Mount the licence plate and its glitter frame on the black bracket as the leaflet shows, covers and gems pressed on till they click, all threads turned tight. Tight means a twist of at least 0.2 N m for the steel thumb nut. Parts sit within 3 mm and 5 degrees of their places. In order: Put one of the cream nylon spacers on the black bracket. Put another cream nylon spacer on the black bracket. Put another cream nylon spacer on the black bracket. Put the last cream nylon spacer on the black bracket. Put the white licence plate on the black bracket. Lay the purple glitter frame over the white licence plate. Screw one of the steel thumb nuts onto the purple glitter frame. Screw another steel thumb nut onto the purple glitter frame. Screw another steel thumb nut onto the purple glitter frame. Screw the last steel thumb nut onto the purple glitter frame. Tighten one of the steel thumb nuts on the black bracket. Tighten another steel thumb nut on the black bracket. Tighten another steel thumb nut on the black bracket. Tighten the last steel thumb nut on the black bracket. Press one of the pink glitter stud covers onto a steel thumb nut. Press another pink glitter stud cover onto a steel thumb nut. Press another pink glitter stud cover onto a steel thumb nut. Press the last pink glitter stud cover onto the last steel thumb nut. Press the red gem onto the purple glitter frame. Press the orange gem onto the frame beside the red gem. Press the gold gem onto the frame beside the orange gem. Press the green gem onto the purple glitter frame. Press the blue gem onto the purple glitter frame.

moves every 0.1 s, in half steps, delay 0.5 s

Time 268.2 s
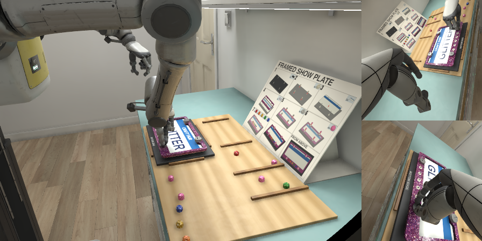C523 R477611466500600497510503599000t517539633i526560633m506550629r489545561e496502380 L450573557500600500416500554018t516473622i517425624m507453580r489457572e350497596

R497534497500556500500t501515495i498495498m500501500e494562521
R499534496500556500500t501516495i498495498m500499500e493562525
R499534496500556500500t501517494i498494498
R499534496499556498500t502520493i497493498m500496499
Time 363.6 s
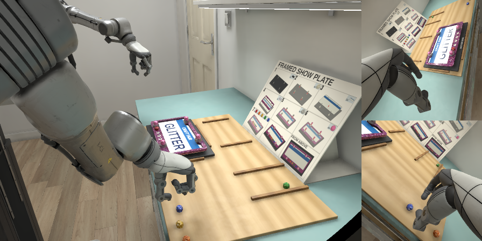C523 R490610386500600500592500539014t516529622i518572624m507547580r489544571e460503312 L451573557500600500416500554018t516473622i517425624m507453580r489457572e350497596

R502508493
R500500500
hold
hold
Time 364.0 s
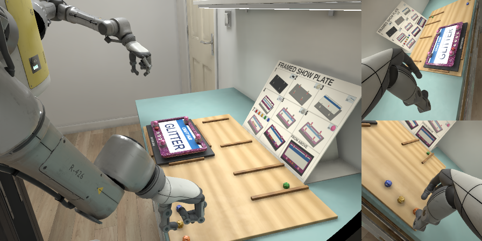C523 R494614367501600500592499539014t516529622i518572624m507547580r489544571e447500303 L450573557500600500416500554018t516473622i517425624m507453580r489457572e350497596

hold
R498498501
hold
R498498501
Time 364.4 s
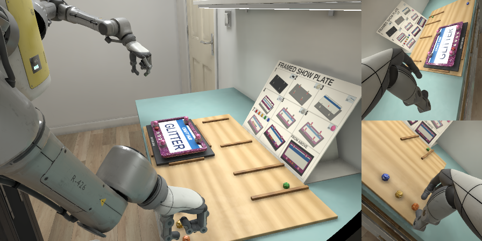C523 R495617365501600500592499538014t516529622i518572624m507547580r489544571e446502303 L451573557500600500416500554018t516473622i517425624m507453580r489457572e350497596

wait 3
R498510501
R498520501
R498524501e515516508
R499522498
R499516498
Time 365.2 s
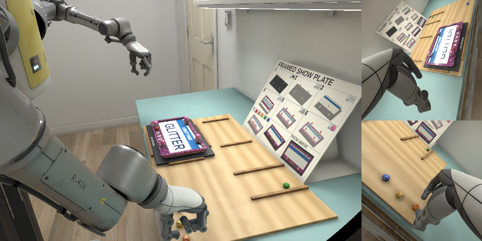C523 R495617366501600500592499538014t516529622i518572624m507547580r489544571e446502303 L451573557500600500416500554018t516473622i517425624m507453580r489457572e350497596

R497508500
hold
R497502500
Rt500502500i500499500
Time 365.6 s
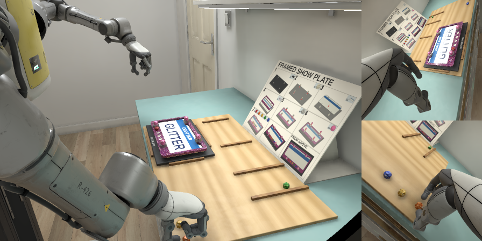C523 R495621366501600500592499538014t516529622i518572624m507547580r489544571e448504304 L451573557500600500416500554018t516473622i517425624m507453580r489457572e350497596

Rt501505500i501496500
hold
Rt501505500i501495500
R497502500t501505500
Rt501505500i500495500
Rt501505500
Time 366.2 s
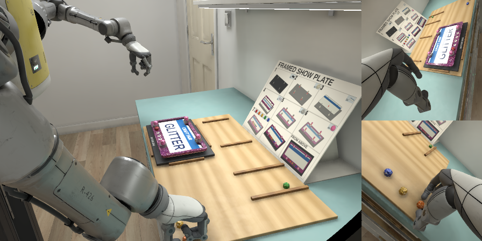C523 R495623366501600500592499538014t516529622i518572623m507547580r489544571e449506304 L451573557500600500416500554018t516473622i517425624m507453580r489457572e350497596

Rt500501500i500499500
Rt500503499i501496499m500500499r500500499
Rt500506497i501493497m500500496r500500497
Rt500506497
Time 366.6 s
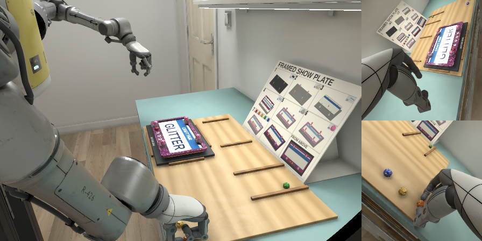C523 R495623366501600500592499538007t517536622i518570623m507547580r489544571e449506304 L451573557500600500416500554018t516473622i517425624m507453580r489457572e350497596

Rt500506498i501492498m500500496r500500497
Rt500506498i501493498m500500497r500500497
Rt500506499m500500497r500500497
Rt500506499m500500497r500500497
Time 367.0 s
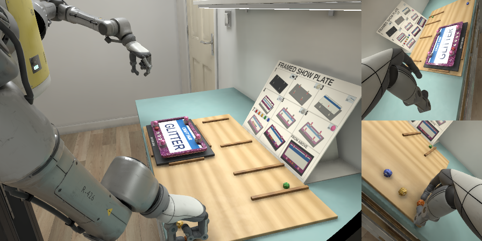C523 R495622366501600501592499538004t518538623i518570624m507547580r489544571e449506304 L451573557500600500416500554018t516473622i517425624m507453580r489457572e350497596

R496500498t500506498m500500497r500501497
R496494498
R497484500t500506498m500500497r500501497
R498462507
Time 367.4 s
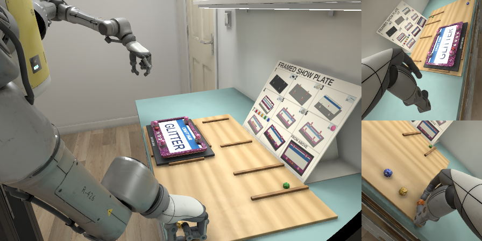C523 R495623366501600500592499538003t518539622i518569623m507547575r489544567e449506304 L451573557500600500416500554018t516473622i517425624m507453580r489457572e350497596

R493446519
R488448550t500506498m500501499r500502499
R483462581e541494525
R479476598t500506498m500502499e560512538
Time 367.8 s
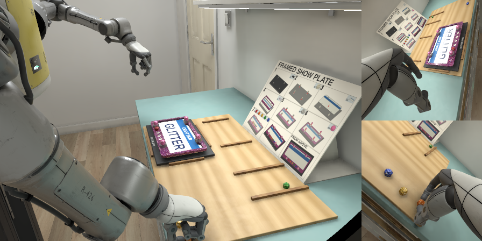C523 R495622366501600500592499538003t518539622i518568623m507547571r489545563e448506304 L451573557500600500416500554018t516473622i517425624m507453580r489457572e350497596

R479488603t500506498m500501499e566530545
R479494603t500506498e569538551
R478492602t500506498e570542561
R476492603t500506498e571542568
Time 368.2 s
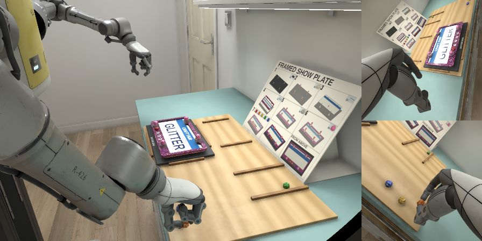C523 R494613371501600501592499538003t518539622i518568623m507547569r489546561e448500304 L450573557500600500416500554018t516473622i517425624m507453580r489457572e350497596

R476492603t500506498e569546578
R478494602t499506498e567544585
R478492602t499506498e563540593
R478492602t499506498e557540599
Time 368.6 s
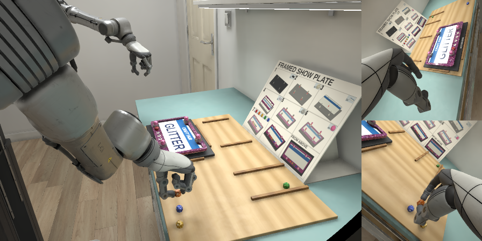C523 R490610393500600500592499538004t518539622i518568623m507549568r489547560e462505313 L451573557500600500416500554018t516473622i517425624m507453580r489457572e350497596

R478492602t499506498e551536604
R478494602t499506498e545532606
R478492602t499506498e537530612
R478492602t499506498e528530611
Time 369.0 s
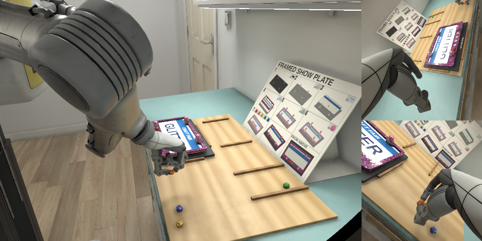C523 R485608416501600500592499538004t518539622i518568623m507549568r489547560e476515330 L451573557500600500416500554018t516473622i517425624m507453580r489457572e350497596

R476492600t499506498e521526609
R478492599t499506498e516518609
R479492601t499506498e509516607
R479492601t499506498e500518603
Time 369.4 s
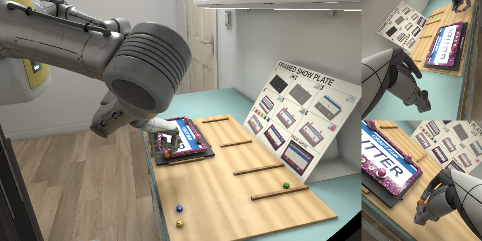C523 R480607438500600500592500538004t518539622i518568623m507549568r489547560e487523352 L451573557500600500416500554018t516473622i517425624m507453580r489457572e350497596

R478492599t499506498e495514603
R478494599t499506498e489512603
R478500594t499506498e484514594
R484516567t499506498e481520567
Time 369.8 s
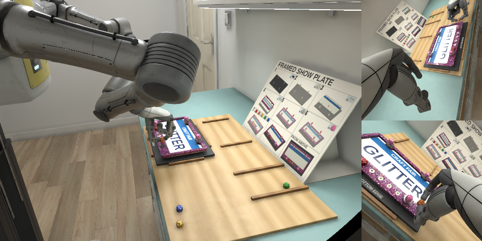C523 R476606461500600500592500538004t518539622i518568623m507549568r489547560e492528376 L451573557500600500416500554018t516473622i517425624m507453580r489457572e350497596

R490528538t499506498e483524536
R496522511t499506498e489518515
R499508498t499506498e497506503
Rt499506498
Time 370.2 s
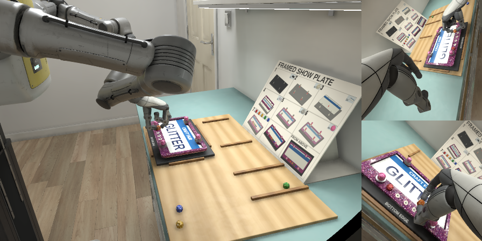C523 R471605483500600500592500538004t518539622i518568623m507549568r489547560e491532399 L451573557500600500416500554018t516473622i517425624m507453580r489457572e350496595

R499498498t499506498
Rt499506498
R499506498t499506498
R499512498t499506498
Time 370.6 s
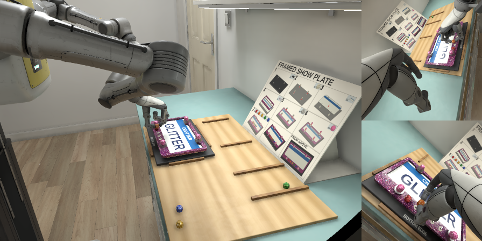C523 R469609493501600500592500538004t518539622i518568623m507549568r489547560e488535409 L451573557500600500416500554018t516473622i517425624m507453580r489457572e350496595

R499514498t499506498
R499514498t499506498
R499510498t499506498
R499506498t499506498
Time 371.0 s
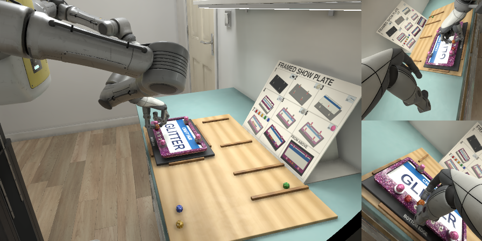C523 R469610493501600500592499538004t518539622i518568623m507549568r489547560e488536409 L451573557500600500416500554018t516473622i517425624m507453580r489457572e350496595

R497504497t499506498
R497504497t499506498
Rt499505498
Rt498505499
